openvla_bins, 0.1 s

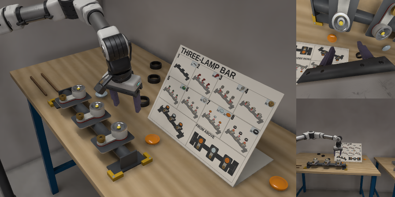R -68 21 1015, 10 73 68, -88 -25 40, 70. Base. Camera 711, -1 -84 -54

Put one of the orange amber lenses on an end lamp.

128 128 128 128 128 128 163 128 127 128
